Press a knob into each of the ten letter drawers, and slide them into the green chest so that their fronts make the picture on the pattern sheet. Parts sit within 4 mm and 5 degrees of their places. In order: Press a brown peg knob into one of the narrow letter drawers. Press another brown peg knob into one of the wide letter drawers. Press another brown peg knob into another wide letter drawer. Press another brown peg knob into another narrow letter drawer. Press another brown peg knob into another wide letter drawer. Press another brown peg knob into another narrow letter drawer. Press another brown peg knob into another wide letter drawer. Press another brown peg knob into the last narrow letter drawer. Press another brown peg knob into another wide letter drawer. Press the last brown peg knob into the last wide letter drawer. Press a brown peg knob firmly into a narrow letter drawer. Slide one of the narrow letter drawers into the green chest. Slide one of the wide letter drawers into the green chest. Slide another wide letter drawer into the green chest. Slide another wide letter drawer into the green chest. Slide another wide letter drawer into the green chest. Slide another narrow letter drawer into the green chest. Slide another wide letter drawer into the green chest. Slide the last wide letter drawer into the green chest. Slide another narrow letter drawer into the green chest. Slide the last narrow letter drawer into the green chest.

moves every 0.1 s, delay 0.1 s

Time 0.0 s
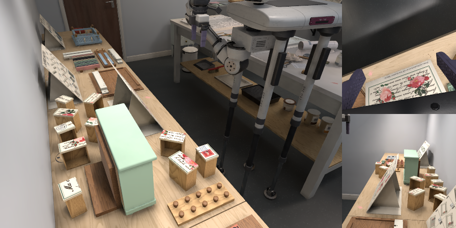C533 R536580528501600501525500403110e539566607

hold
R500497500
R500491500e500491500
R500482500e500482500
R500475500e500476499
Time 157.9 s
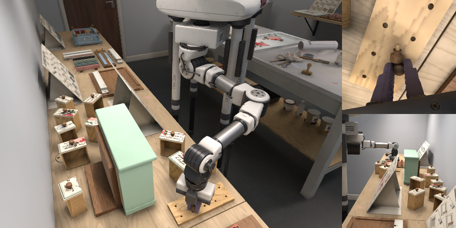C533 R520672369500600501589501455016e581609436

R501499500
R500498499
R500497499
R500496499
R501495499
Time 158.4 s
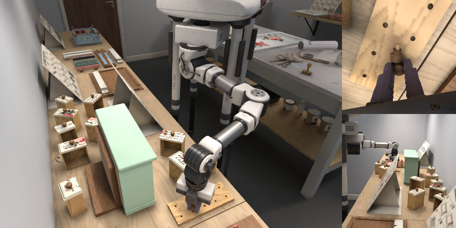C533 R520671369500600502589501455016e581609436

R501494499
R501492499
R501491500
hold
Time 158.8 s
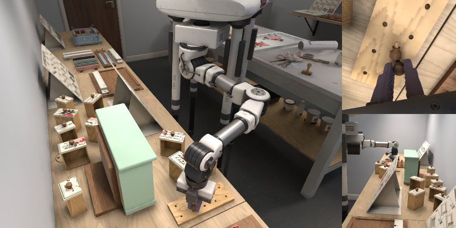C533 R521669369500600501589501455016e581607436

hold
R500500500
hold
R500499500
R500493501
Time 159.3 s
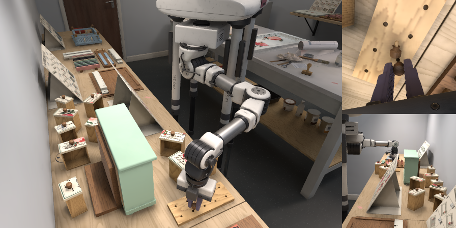C533 R521667369500600501589501455016e581607436

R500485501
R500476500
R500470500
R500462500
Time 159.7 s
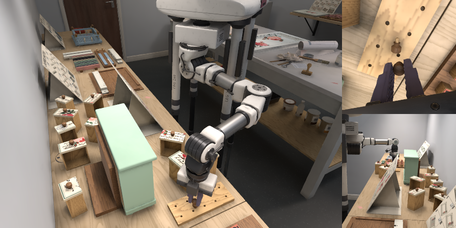C533 R521660369500600501589501455016e581604436

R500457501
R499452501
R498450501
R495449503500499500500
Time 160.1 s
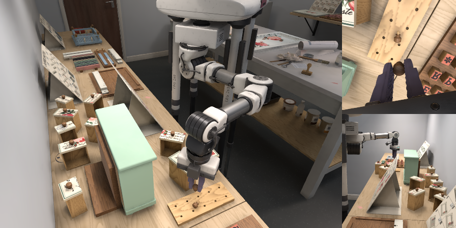C533 R521642370500600501590501455018e581595436

R491451507500498500500
R484454513500497500500
R479458518501497500500
R473464523501496500500
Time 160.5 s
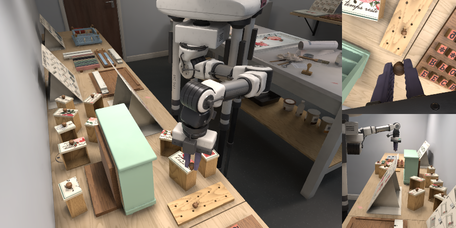C533 R516622373500600501591501458016e578584436

R469470527500494500500
R464475530500493500500
R462479531500493500500
R461484531501494500500
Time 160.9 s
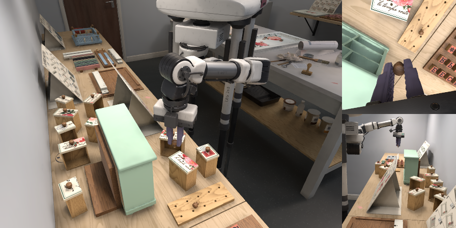C533 R505611383500600501594501465016e574576436

R461489532501494500500
R461491533500494500500
R461491535500494500500
R462492536500494501500
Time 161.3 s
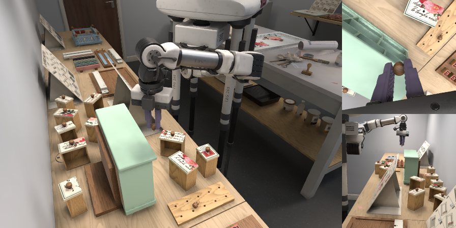C533 R489606396500600501596500474016e567571434

R464493536500494501500
R465495535501494500500
R465497535501494500500
R463500537501495500500
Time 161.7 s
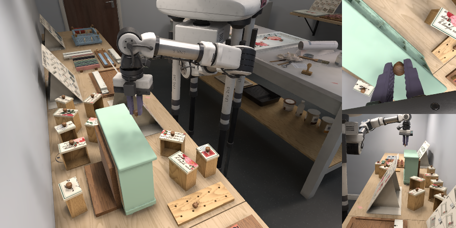C533 R472603413500600501599500483016e559566433

R462501538500495501500
R463502537500495500500e469496494
R465503536500495500500e468503491
R466503536500495500500
